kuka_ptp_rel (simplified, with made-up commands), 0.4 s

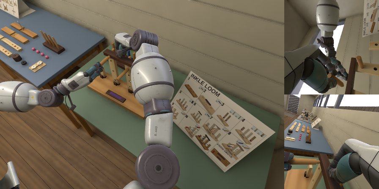R joints 133 -7 -77 50 116 -55 -21, 801 413 1085, -11 34 -94, 24 92 30, 0, tips 19 57 151, 25 67 156, 9 56 79. L joints 144 98 -114 140 -38 -41 64, 663 408 1083, 92 38 -10, -34 67 -66, 6, tips 21 -43 153, 34 -68 155, 8 -70 154. Torso joints 282. Base. Camera 479 -179 1637, 36 46 -81, 77 -64 -3

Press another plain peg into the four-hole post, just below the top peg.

L: PTP_REL {A1 -8.01, A2 -7.44, A3 -6.17, A4 -1.93, A5 -17.81, A6 -6.19, A7 4.22}
L: GRIP(0.0)
L: SET_thumb({thumb_x -0.5, thumb_y 4.1, thumb_z 1.5})
L: SET_index({index_x 0.0, index_y -1.4, index_z 0.0})
L: SET_middle({middle_x 0.5, middle_y -2.3, middle_z 1.3})
